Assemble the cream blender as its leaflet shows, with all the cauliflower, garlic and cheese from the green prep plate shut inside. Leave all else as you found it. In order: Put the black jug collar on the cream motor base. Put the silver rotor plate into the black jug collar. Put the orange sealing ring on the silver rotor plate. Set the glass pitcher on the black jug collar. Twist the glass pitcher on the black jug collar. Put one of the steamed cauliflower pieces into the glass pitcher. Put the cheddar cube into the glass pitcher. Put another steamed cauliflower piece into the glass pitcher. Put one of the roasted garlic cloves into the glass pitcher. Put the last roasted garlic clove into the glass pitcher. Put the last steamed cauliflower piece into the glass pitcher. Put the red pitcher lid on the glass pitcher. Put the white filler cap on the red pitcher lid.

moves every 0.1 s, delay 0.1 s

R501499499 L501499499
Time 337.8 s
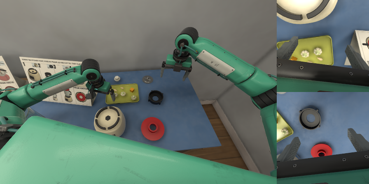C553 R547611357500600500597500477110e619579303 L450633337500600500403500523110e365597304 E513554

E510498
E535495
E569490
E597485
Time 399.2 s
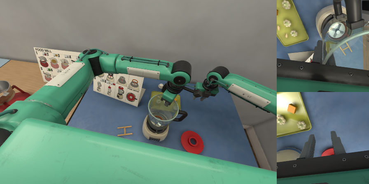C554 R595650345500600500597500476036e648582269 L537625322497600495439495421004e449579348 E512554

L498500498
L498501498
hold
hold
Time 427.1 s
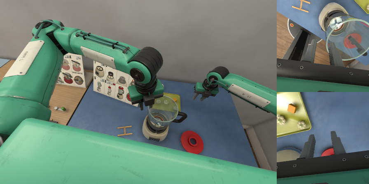C554 R596650345500600500597500476036e648582269 L503599306506600498594495534028e419551349 E512554

L467500506500483501500
L466504505500483502500
L467505505500483502500e463499487
L467504505500483502500
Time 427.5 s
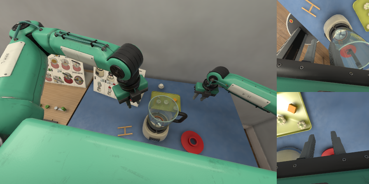C554 R596650345500600500597500476036e648582269 L490601309505600499582497557028e403551344 E512554

L467503505500483501500
L467504505500484501500
L467504506500484502500
L468504506500484502500
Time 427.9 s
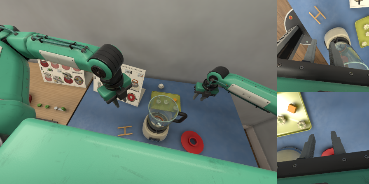C554 R596650345500600500597500476036e649582269 L476603312503600500566498575028e387552336 E512554

L477502505500488501500
L490500502500494501500
hold
hold
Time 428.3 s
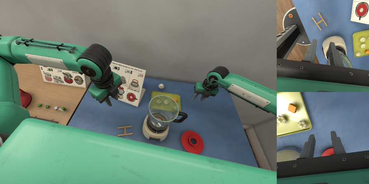C554 R596650346500600500597500476036e648582270 L472603313502600500559499581028e380553331 E512554

hold
hold
hold
hold
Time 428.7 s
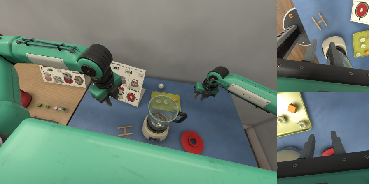C554 R596650345500600500597500476036e648582269 L472603313502600500559499581028e380552332 E512554

L500500498
hold
L500500499
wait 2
R497501499500502500521
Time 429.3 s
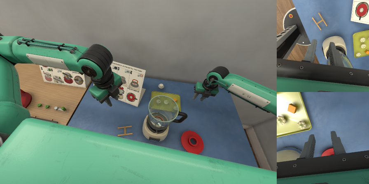C554 R596650345500600500597500476036e648582269 L472603313502600500559499580028e380553332 E512554

R494503500500504500500
R490507500500506500500
R486509501500508500500
R482512501500511500500
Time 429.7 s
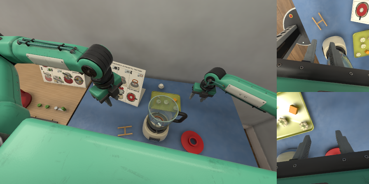C554 R592653346500600500595500468057e647585272 L472603313502600500559499580028e380553332 E512554

R479514501500513500500
R477517501500514500500
R475518502501514500500
R476519501501515500500
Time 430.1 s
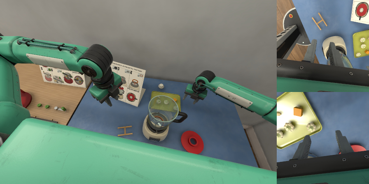C554 R582660347500600500586500449057e642590276 L472603313502600500559499580028e380553332 E512554

R478521500500515500500
R481524500500515500500
R484526500500515500500
R489524500500514500500
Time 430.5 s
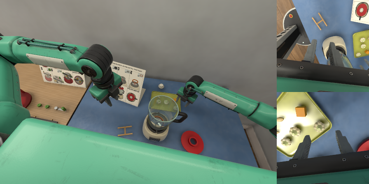C554 R574671347500600500573500431057e636597280 L472603313502600500559499580028e381553332 E512554

R493521499501512500500
R497518499501510500500
R498515499500508500500
R499512500500506500500
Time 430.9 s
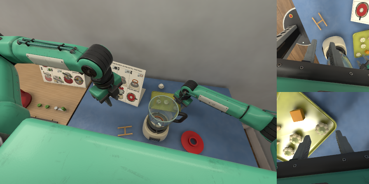C554 R572680348500600500560500420057e633602280 L472603313502600500559499580028e381553332 E512554

R500508500500504500500
R500504499
R500500499501501500500
hold
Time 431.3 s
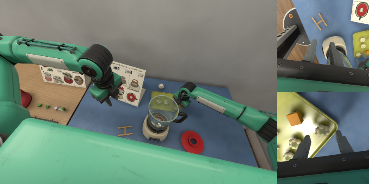C554 R572682348500600500558500418057e632604280 L472603313502600500559499580028e381553332 E512554

hold
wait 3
R501499500
hold
R500499499
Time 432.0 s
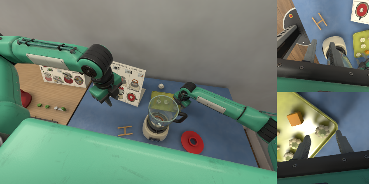C554 R572681348500600500558500418057e632603280 L472603313502600500559499580028e381553332 E512554

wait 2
R500500499
R500503500
R501505500
R501505499
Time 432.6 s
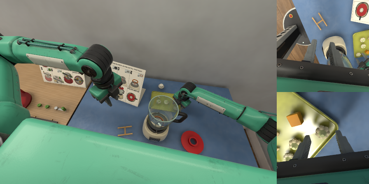C554 R573683348500600500558500418057e632604280 L472603313502600500559499580028e381553332 E512554

R500504499
R499505499
R500505499
R500505499
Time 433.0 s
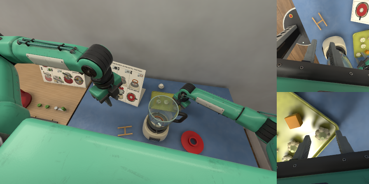C554 R573685348500600500558500418057e631605280 L472603313502600500559499580028e381553332 E512554

R500505499
R500505499499500499500
R500505499
R500505499500500500500
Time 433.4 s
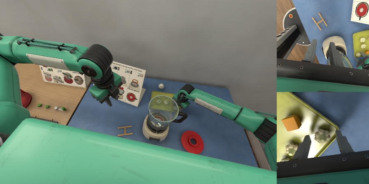C554 R573688348501600499558499418057e630606280 L472603313502600500559499580028e381553332 E512554

R500505499
hold
R500499499
hold
hold
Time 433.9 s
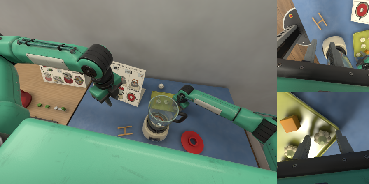C554 R573689348500600499558499418057e630606280 L472603313502600500559499580028e381553332 E512554

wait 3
R500499499500500500497
R500499500
R500499500500500500497
hold
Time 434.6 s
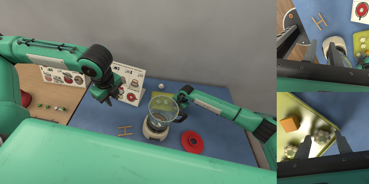C554 R573689348500600499558499418051e630606280 L472603313502600500559499580028e381553332 E512554

R500499499500500500497
hold
R500499499501500500497
hold
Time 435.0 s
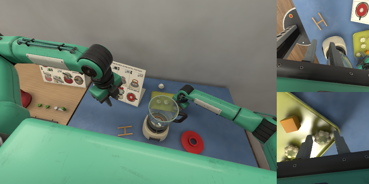C554 R573689348500600499558499418045e630606280 L472603313502600500559499580028e381553332 E512554

R500499499500500500497
R500499499
R500499499500500500497
hold
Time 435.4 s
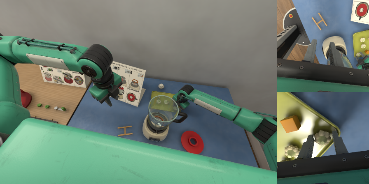C554 R573689348500600500558500418039e630606280 L472603313502600500559499580028e381553332 E512554

R500499499500500500497
hold
R500499499500500500497
hold
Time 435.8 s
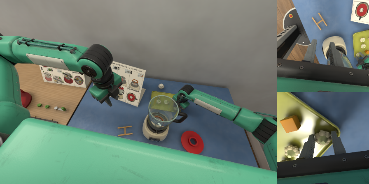C554 R573689348500600499558499418037e630606280 L472603313502600500559499580028e381553332 E512554

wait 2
R500499499500500500497
R500497499
R500491499
R500484499
R501476499
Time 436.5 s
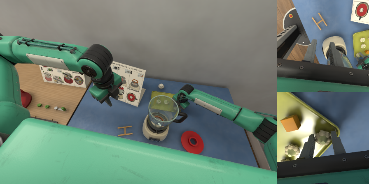C554 R573685348500600499558499418037e631605280 L472603313502600500559499580028e381553332 E512554

R500469499
R501461499
R501454499
R500449501
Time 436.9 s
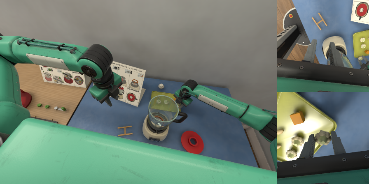C554 R573670348500600500558500418037e635598280 L472603313502600500559499580028e381553332 E512554

R499448501
R499448500
R499448499
R499447499
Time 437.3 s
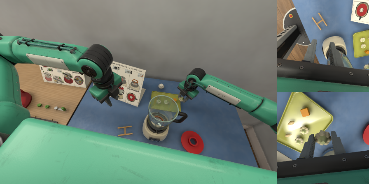C554 R573648348500600500558500418037e638590282 L472603313502600500559499580028e381553332 E512554

R499446498500499500500
R499447497500498500500
R497448495
R494447493500498500500
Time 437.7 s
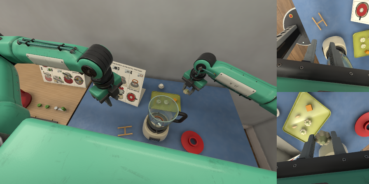C554 R572625348500600500559500419037e640581284 L472603313502600500559499580028e380553332 E512554

R489449489e499477510
R482454484500498500500e498470512
R475461478e497463513
R469469473499498500500e494469514
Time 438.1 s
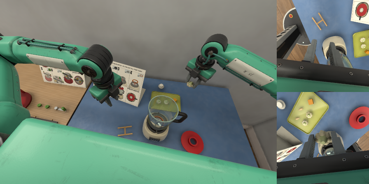C554 R567608343500600501561500421037e640568288 L472604313502600500559499580028e380553332 E512554

R464477469e491480515
R461487466500498501500e488483516
R459494465e485486518
R460499464500499500500e482492520
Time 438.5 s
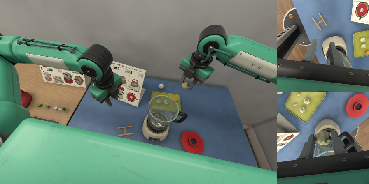C554 R549598328500600501563500423037e635559295 L472603313502600500559499580028e381552332 E512554

R460503464499498500500
R460507465
R464515468500498501500
R472528474
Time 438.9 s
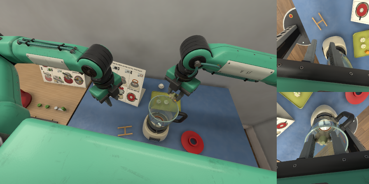C554 R533603313500600501565500424037e624561305 L472603313502600500559499580028e381553332 E512554

R481538481
R492540490
R499537496500499500500
R501532498
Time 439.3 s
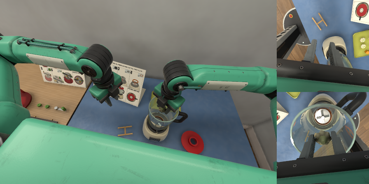C554 R528619309500600500566500425037e620571307 L472603313502600500559499580028e381553332 E512554

R500526498
R500518499
R500511499
R501505499
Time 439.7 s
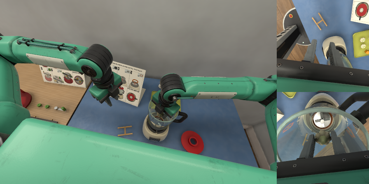C554 R528628308500600500566500425037e620576305 L472603313502600500559499580028e381553332 E512554

hold
hold
R500499499
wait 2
R500499499500500500516
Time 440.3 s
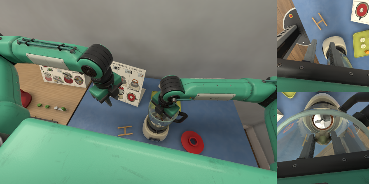C554 R528628309500600500566500425037e620577305 L472603313502600500559499580028e381553332 E512554

hold
hold
hold
hold
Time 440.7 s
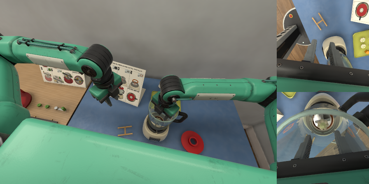C554 R528628309500600500566500425053e620577305 L472603313502600500559499580028e381553332 E512554

hold
R501493498
R501486498
R500478498
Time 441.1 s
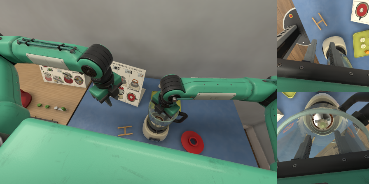C554 R528624308500600500566500425053e620575306 L472603313502600500559499580028e381553332 E512554

R500471498
R502462500
R505456504
R512456513e511471496
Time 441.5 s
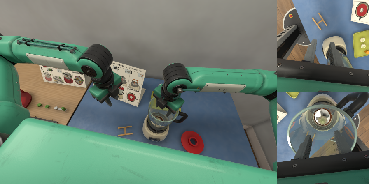C554 R529608310500600501566500425053e621566307 L472603313502600500559499580028e381553332 E512554

R520463523500501500500
R528476533
R533490538500501500497
R535496542
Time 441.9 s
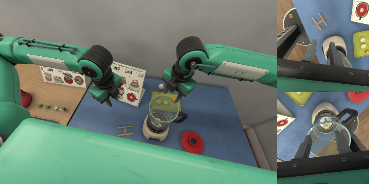C554 R541600325500600500565500424050e629560301 L472604313502600500559499580028e381553332 E512554

R534498543500501500497
R533498542500501500497
R533500541
R533503540
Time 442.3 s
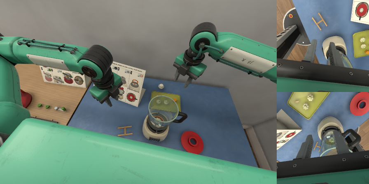C554 R555600343499600499565500424047e634560296 L472604313502600500559499580028e381553332 E512554

R534508540
R533516538
R530525534501501499500
R525536529
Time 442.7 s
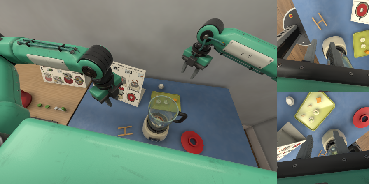C554 R567606358500600499564500423047e635563295 L472604313502600500559499580028e381553332 E512554

R519544524501501500500
R513551516
R508554509
R504555503e496521500
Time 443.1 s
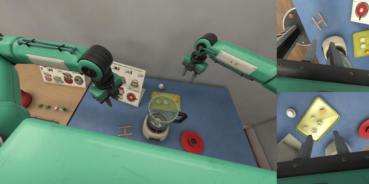C554 R574630366499600500563500423047e634572294 L472604313502600500559499580028e380553331 E512554

R502555500501501500500
R501554499
R500555498
R499555499
